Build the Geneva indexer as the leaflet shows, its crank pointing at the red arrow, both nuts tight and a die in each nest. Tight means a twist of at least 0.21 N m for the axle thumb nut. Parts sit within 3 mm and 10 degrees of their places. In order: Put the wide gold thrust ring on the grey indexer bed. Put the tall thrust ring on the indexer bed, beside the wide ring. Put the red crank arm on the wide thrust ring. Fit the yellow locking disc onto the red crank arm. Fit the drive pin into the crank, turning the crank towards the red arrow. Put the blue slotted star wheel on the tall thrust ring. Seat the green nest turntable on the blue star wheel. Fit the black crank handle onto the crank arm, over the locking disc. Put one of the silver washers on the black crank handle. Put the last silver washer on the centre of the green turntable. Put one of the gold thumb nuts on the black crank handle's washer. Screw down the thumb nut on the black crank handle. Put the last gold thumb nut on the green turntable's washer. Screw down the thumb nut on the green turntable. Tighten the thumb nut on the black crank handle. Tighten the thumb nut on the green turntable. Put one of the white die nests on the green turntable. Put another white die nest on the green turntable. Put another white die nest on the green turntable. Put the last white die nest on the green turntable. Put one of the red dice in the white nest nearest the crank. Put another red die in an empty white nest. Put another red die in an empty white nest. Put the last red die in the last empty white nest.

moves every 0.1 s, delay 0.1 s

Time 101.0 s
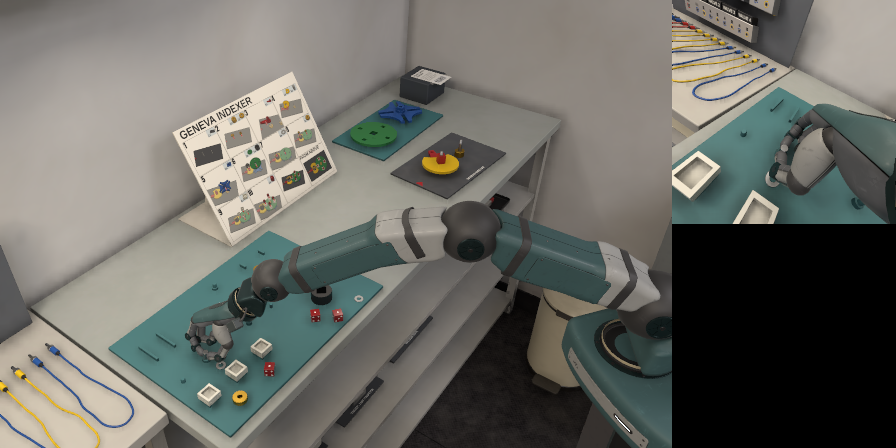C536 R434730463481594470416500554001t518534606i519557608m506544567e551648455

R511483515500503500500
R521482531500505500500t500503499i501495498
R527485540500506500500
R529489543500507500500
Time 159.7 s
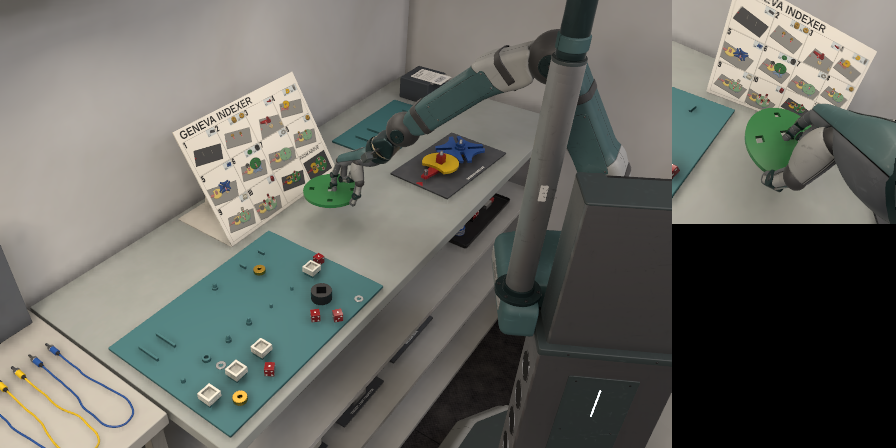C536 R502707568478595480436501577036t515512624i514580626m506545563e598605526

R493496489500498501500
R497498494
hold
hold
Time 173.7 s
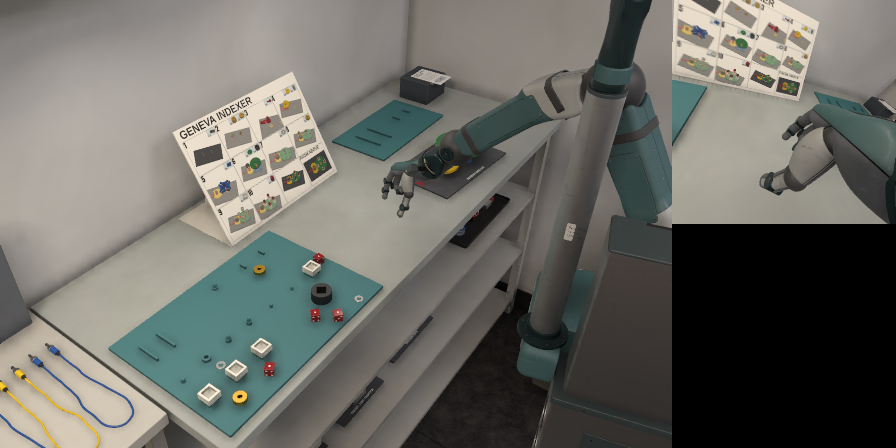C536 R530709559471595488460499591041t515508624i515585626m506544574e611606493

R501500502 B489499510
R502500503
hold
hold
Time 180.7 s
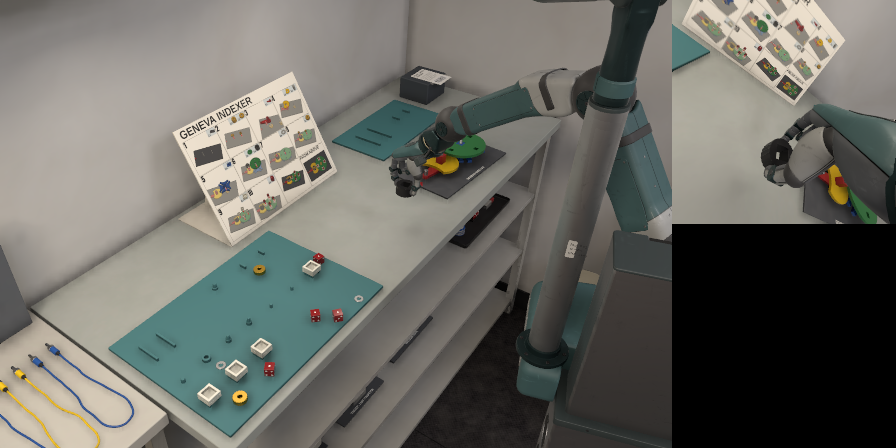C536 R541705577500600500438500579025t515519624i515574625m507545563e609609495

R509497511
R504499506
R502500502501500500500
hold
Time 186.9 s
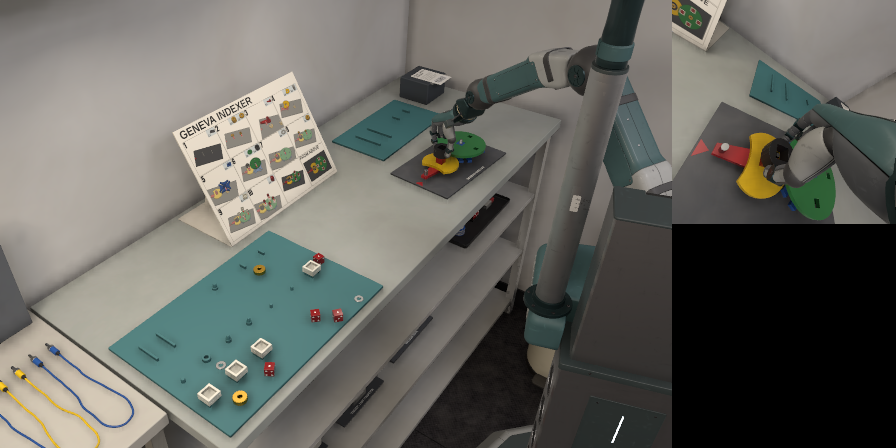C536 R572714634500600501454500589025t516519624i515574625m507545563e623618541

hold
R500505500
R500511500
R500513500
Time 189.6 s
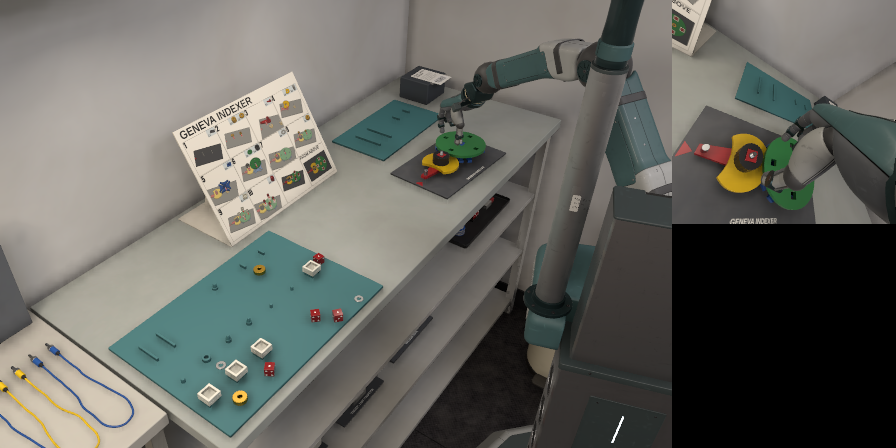C536 R577704637500600500458500591037t515511624i515582626m507543574e626615539

hold
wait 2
Ri500501500
Rt500495501i500507501
Rt500486501i500515500
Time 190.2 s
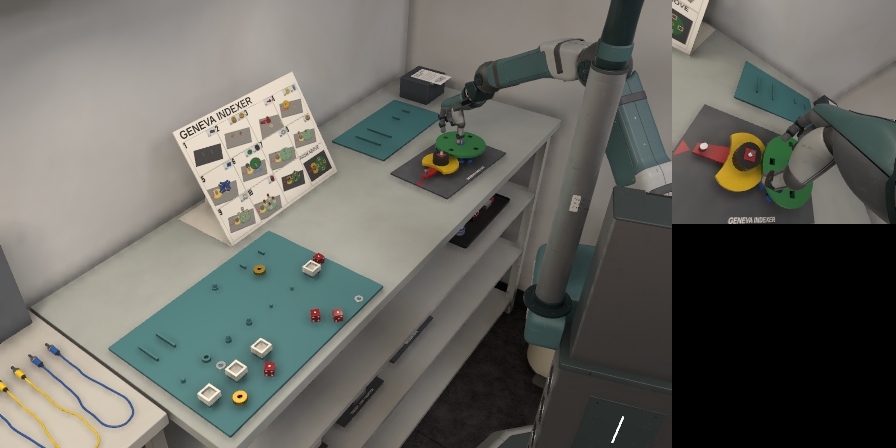C536 R578704637501600500458500591038t515511624i515583626m507543574e627615539

Rt500481499i500519498
Rt500483497i500516497
Rt500489498
hold
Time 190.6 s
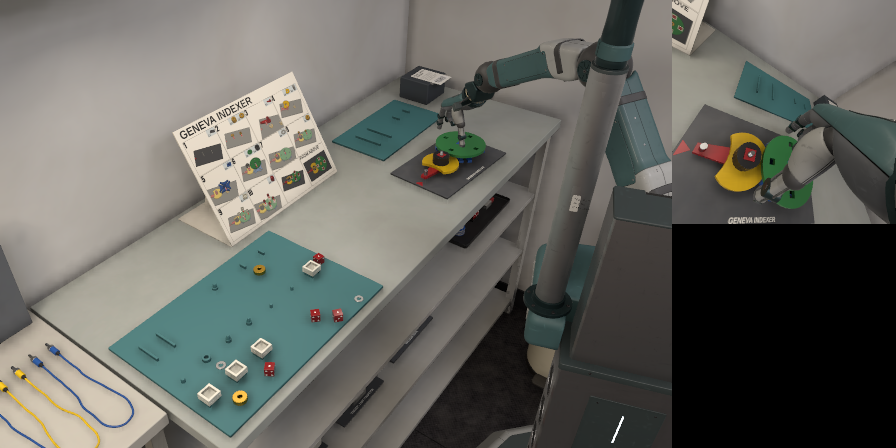C536 R578704637501600500458500591068t515491624i515604624m507543574e627615539

hold
hold
B499500501
B491500508
B478500520
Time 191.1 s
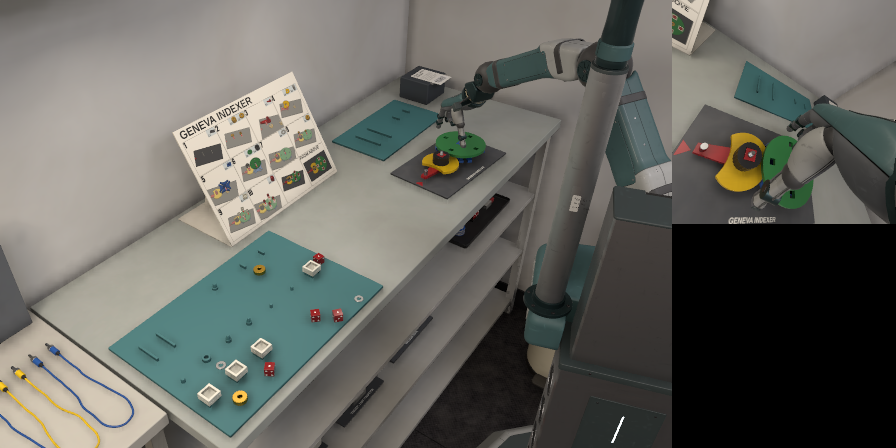C536 R577704637500600500458500591072t515488623i515606623m507543574e626615539

B469499528
R498498497 B472499526
B485500513
R503502504
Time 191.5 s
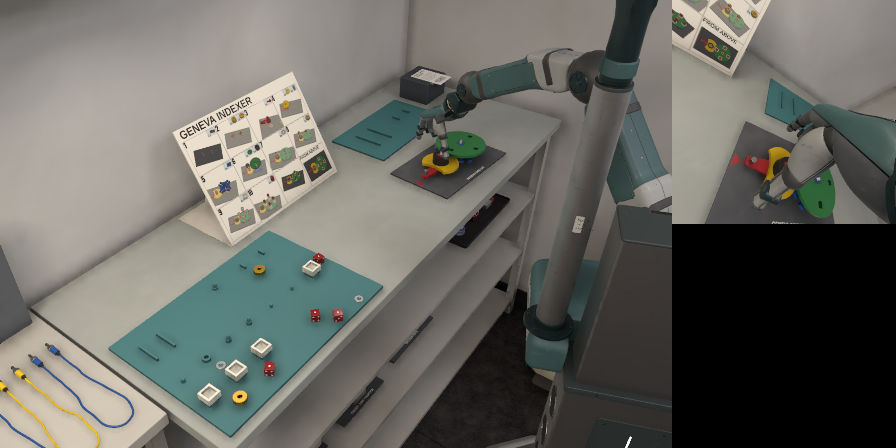C536 R562704620501600501451500587072t515488623i515606623m507543574e619615527

hold
hold
hold
hold
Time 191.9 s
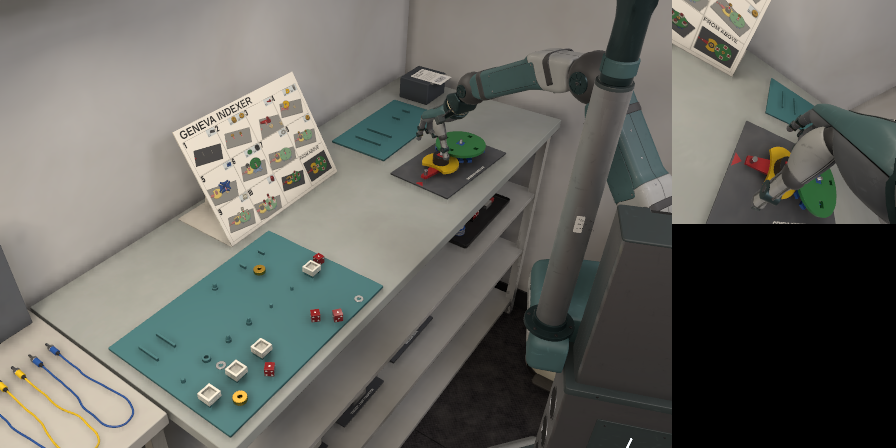C536 R563704621501600500451500587072t515488623i515606623m507543574e619615527

hold
hold
hold
hold
R495502489500498500500t500516502i500484502
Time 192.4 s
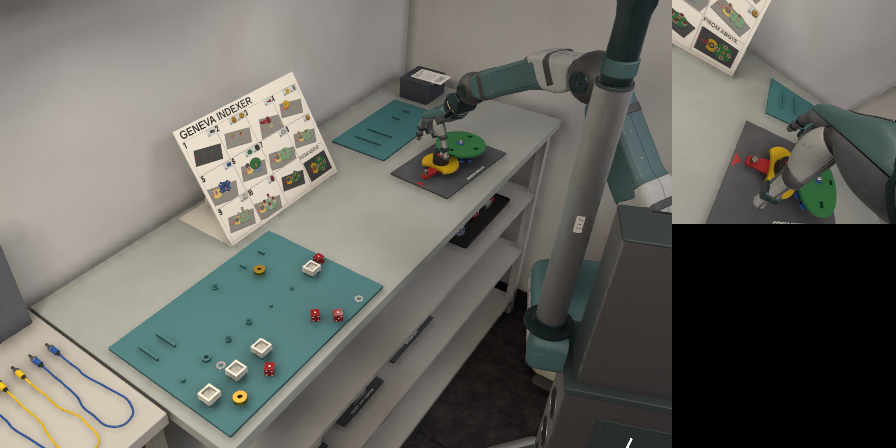C536 R563704621500600500451500587072t515488623i515606623m507543574e618615527

R489504475500496500500t500517500i500483499
R484506462500494500500t500514498i500485496
R480508454500493500500t500509492i500487484
R478508450500492500500t501511485i501488485
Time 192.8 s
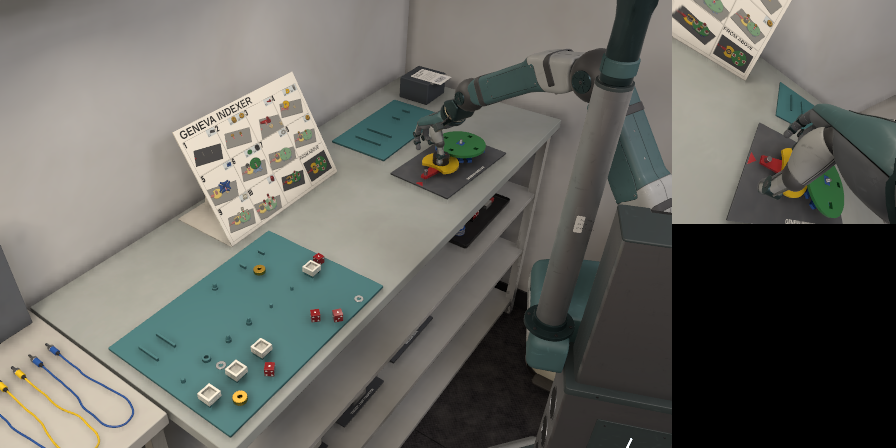C536 R559706612501600501447500585047t515504623i515588623m507543574e618612522

R477508449500491500500t501510486i502490489
R476509449499491500500t501511490i502491496
R476509448499490500500t500504497i500500499
R476509448499490500500t500505498i500496499m500500499
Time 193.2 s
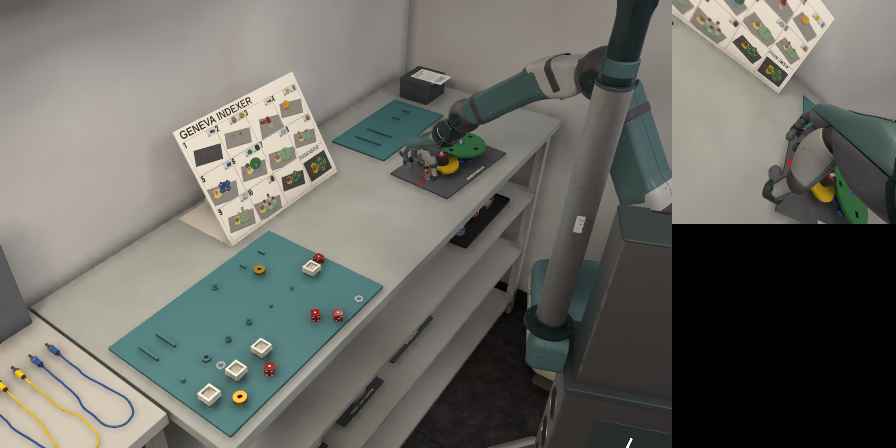C536 R550710591500600501437499577027t516516608i517574608m507543574e617608513

R476508448500490500500t501504499i500497500m499500500
R476509448499489500500
R476509448499489500500m500500501
R476508447499489500500t500502500
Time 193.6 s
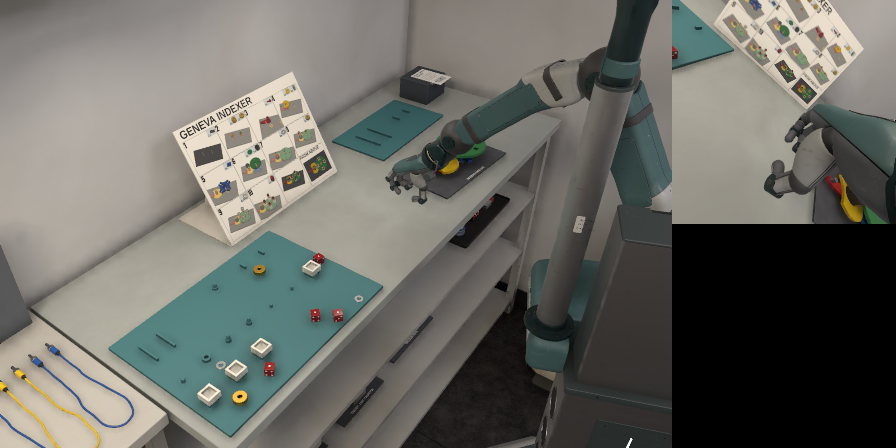C536 R540713570501600501426500567020t517522607i517570608m506543574e614605506

R476508447500489500500t500501499i501497499m501500500
R476509447500489500500t500504499i501494498m500500497
R476509447499489500500t500501500i500501500m499500500
R476509447499488500500m500500501
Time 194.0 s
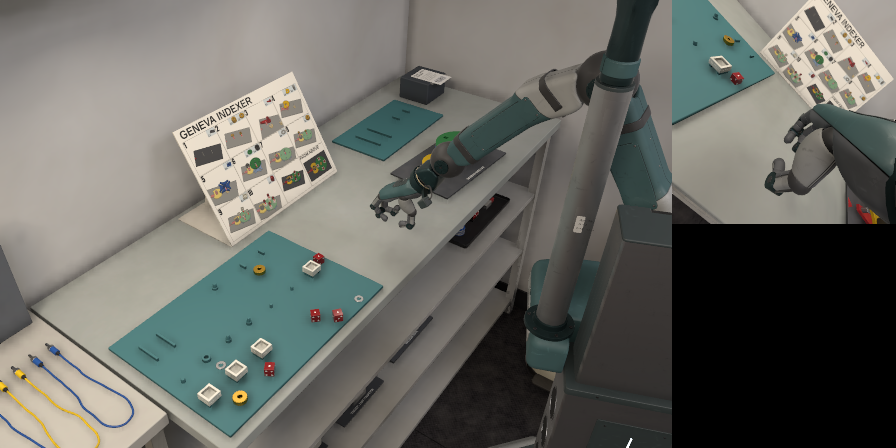C536 R531717548501600501416500554016t517524606i518567607m506543574e611605500

R476509447500488500500i499503501
R477509447500488500500t500499500
R477508447499489501500
R477508447499489501500
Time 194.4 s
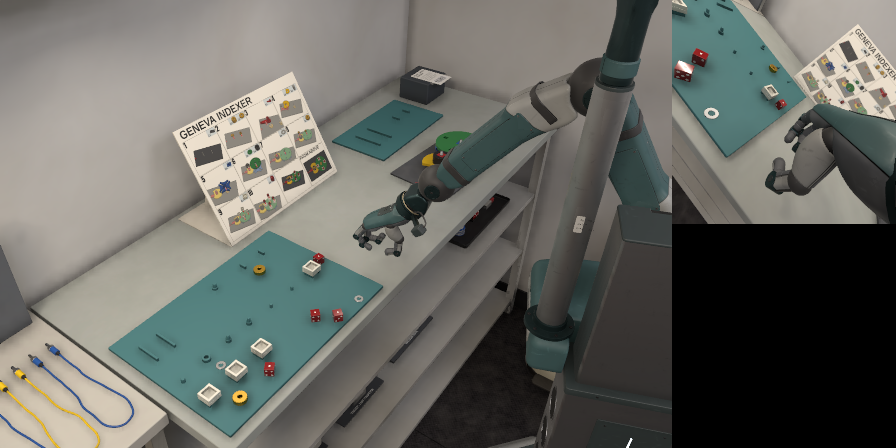C536 R521721527501600501408500538017t517525606i517569608m506543574e606606495

R477509448500489500500
R482510460500491500500
R489511474500495500500
R495509486
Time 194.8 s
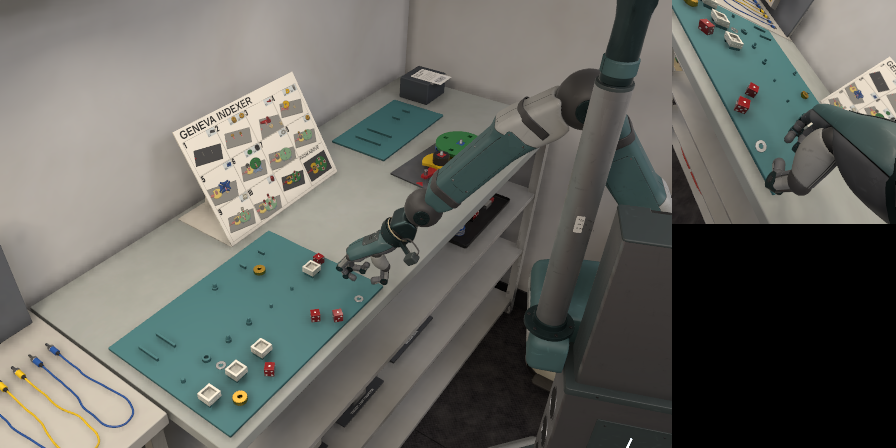C536 R512725508501600501403500524017t517524606i517569608m506543574e600608489

R498506493500499501500
hold
R500501499500500500500
hold
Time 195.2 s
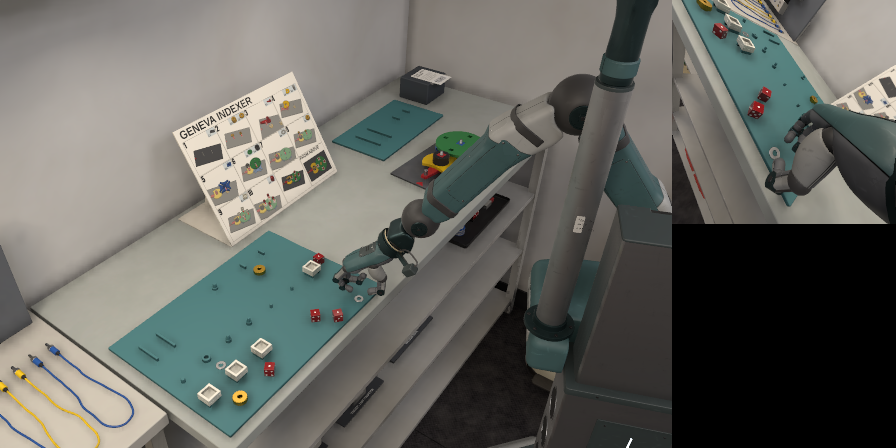C536 R511728505500600501402500521017t517524606i517569608m506543574e598610489

hold
hold
R499507501499501500500
R499513501
R499513501
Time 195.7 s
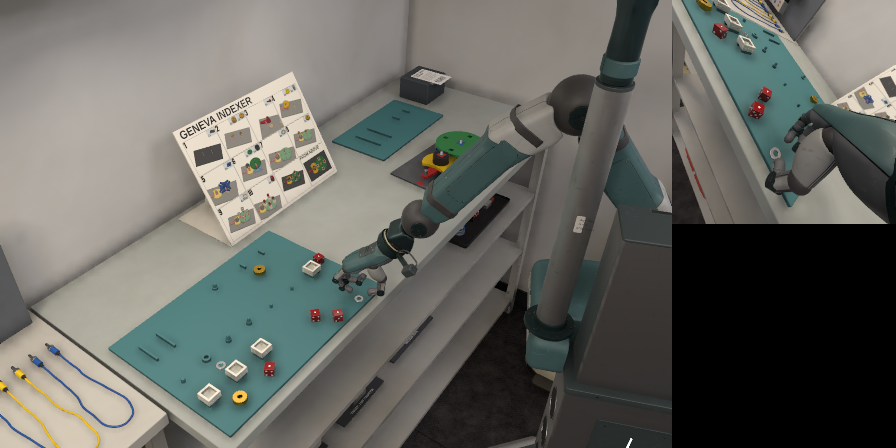C536 R511729504500600500402500522017t517524606i517569608m506543574e597610489

R500507500
R500503500
hold
hold
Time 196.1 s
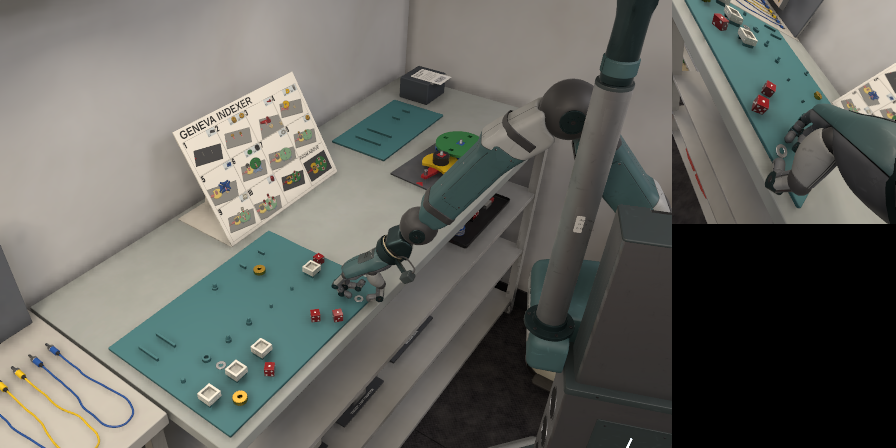C536 R510732505500600500403500522017t517524606i517569607m506543574e594612489

Rt501505500i501496501
hold
Ri500496500
Rt500502500i500495500
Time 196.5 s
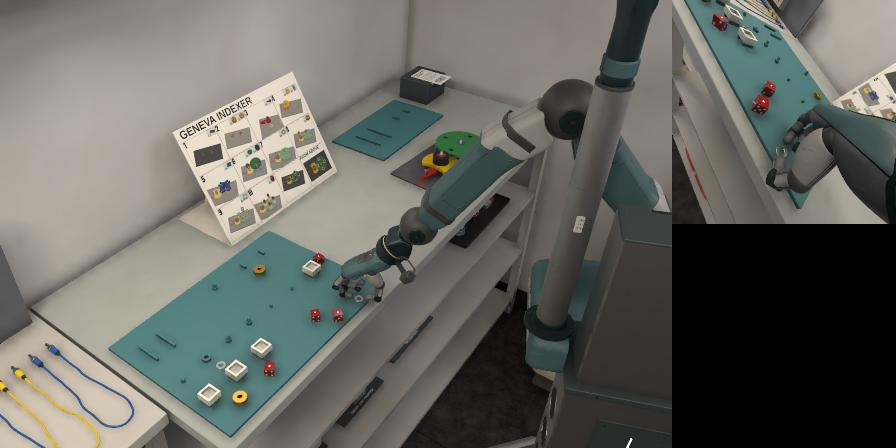C536 R510732505500600500403500522012t517528606i518566607m506543574e594612489

hold
Rt500502500i501496501
Rt500503500i500496501
Rt500503500i500496500
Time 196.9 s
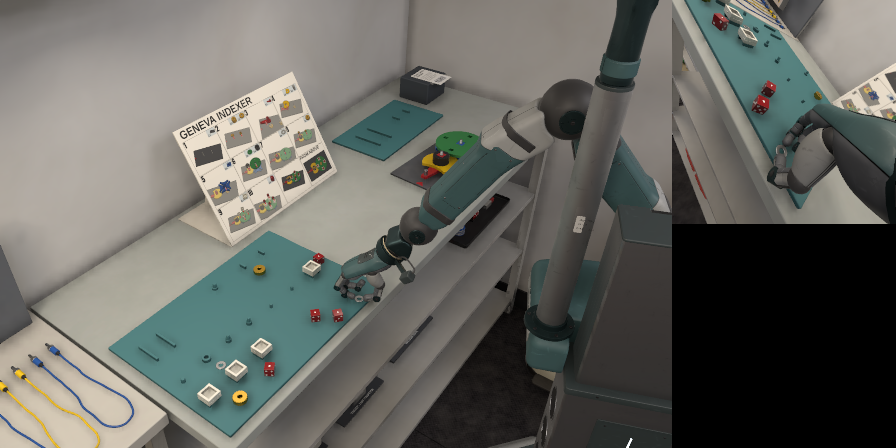C536 R510732505500600500403500522007t518531606i518561607m507543574e594612489

Rt500501500i499500500
Rt500501499i500498499m500500499
Rt501502498i501497498m500500497
hold
Rt500503498i501496498m500500497
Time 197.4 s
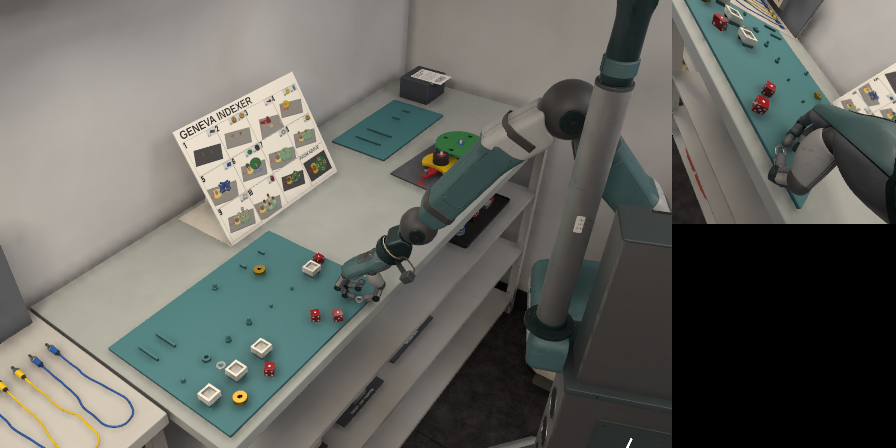C536 R510732505500600500403500522006t518531606i518560607m507544573e594612489

Ri500495499m500500497
Rm500500497
R500500501m500500497
R501495502500501500500
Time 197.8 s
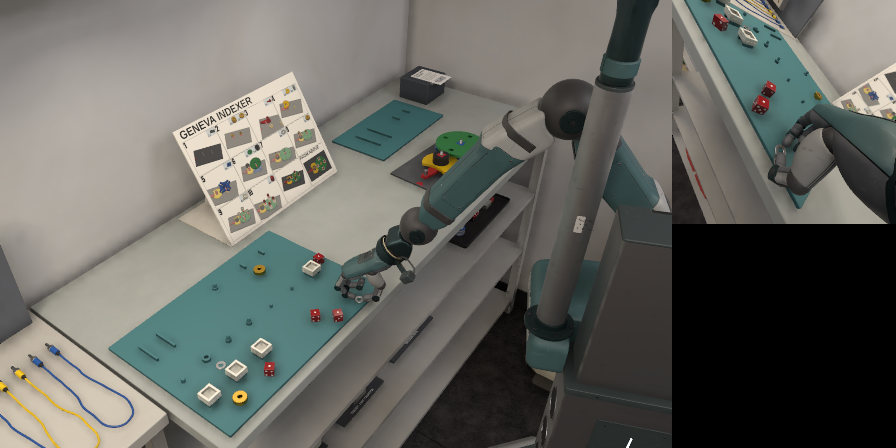C536 R510732505500600500403500522006t518532607i518560608m507544569e594612489

R503490506m500500497
R511488522500505500500
R520490540500509500500
R524492550500512500500i501495497m500501498
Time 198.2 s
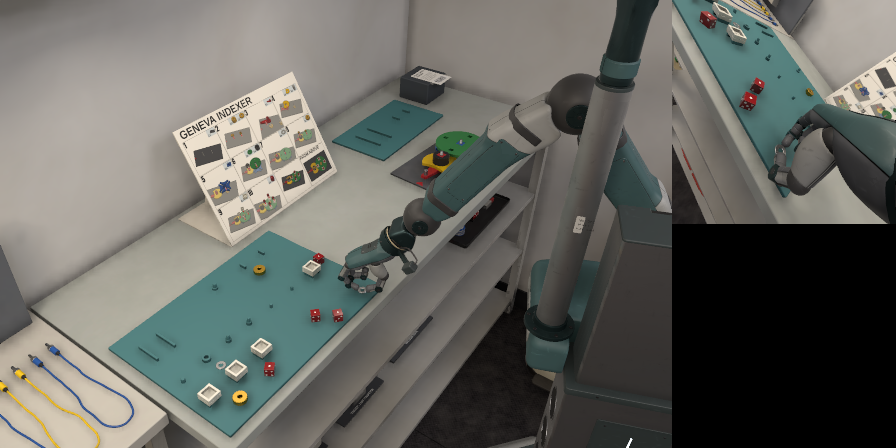C536 R513729511500600500404500527005t518532606i518561609m507544566e597610490

R524492553500512500500
R525493553500512500500
R525493553500512500500
R526493554500512500500
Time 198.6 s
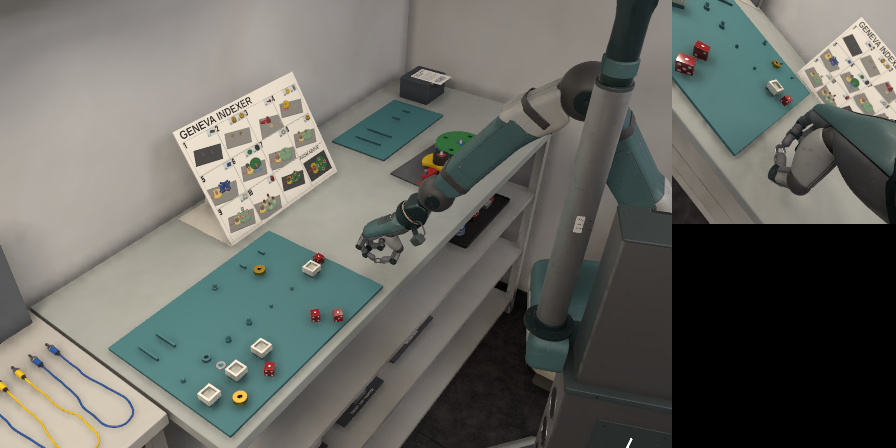C536 R523725532500600500410500544006t518532607i518561608m507545564e604608496

R526492554500512500500
R526492554501512500500
R526492554501512499500
R526492554500512499500
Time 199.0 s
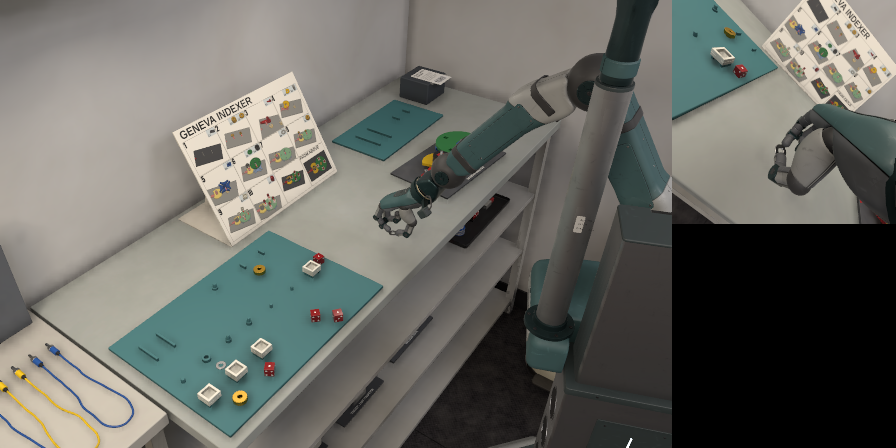C536 R534722553499600500419500559006t518532607i518561608m507545564e609607503

R526492554500511500500
R526493553501511500500
R527493553501511500500
R527493553501511500500
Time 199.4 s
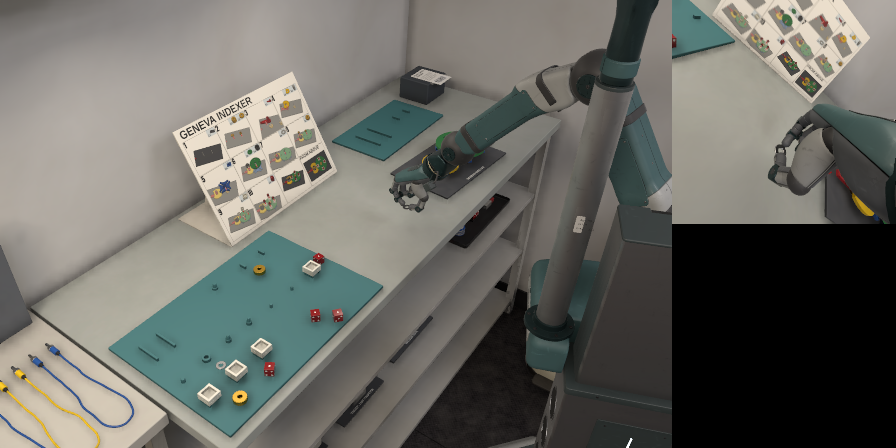C536 R544719575500600499430500572006t518532607i518561608m507545564e613607509

R527493553500510500500
R526492553500510499500
R526492553501509500500
R526492552501509500500
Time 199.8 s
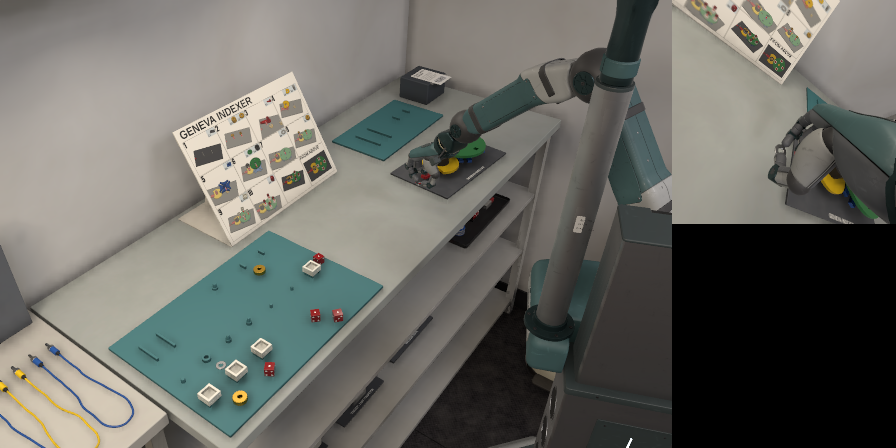C536 R554716597500600499442501581006t518532607i518561608m507545564e615610517

R527493551501509500500
R527493552501509500500
R526493552500508500500
R526493552500508500500
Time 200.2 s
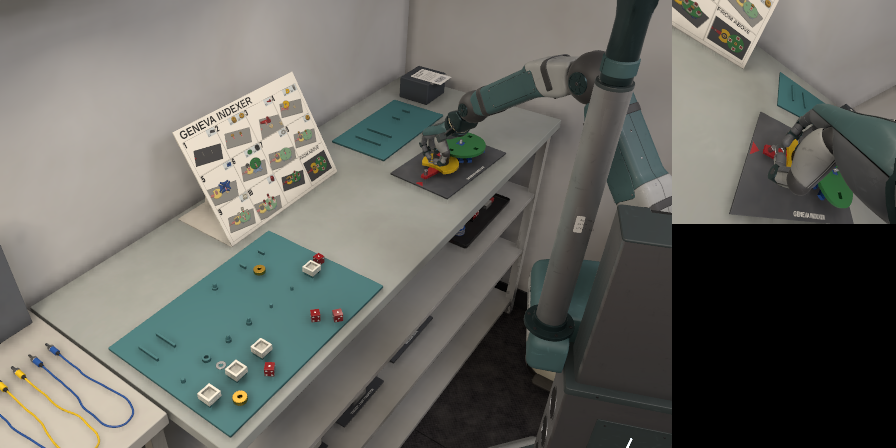C536 R565713618500600500453500588006t518532607i518561608m507545564e618615526

R525495548501507500500
R518503533501504500500
R509510516501502500500
R503511505
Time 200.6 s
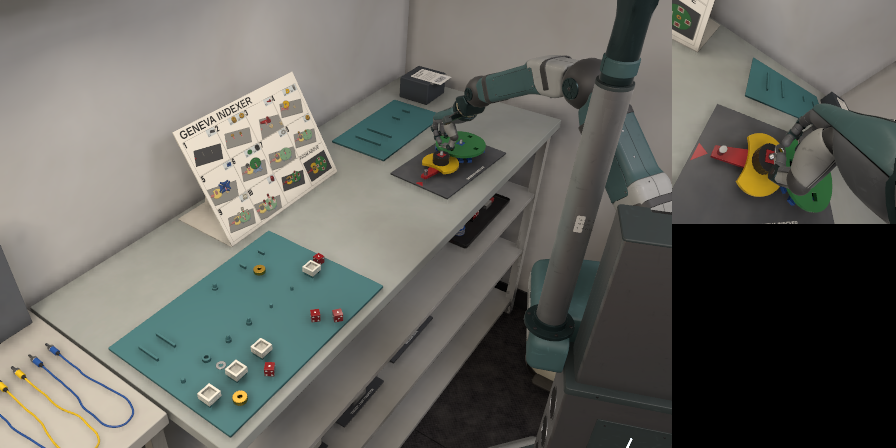C536 R573713634500600499460501592006t518532607i518561608m507545564e620622536

R502507501
hold
hold
R500500500t499502499
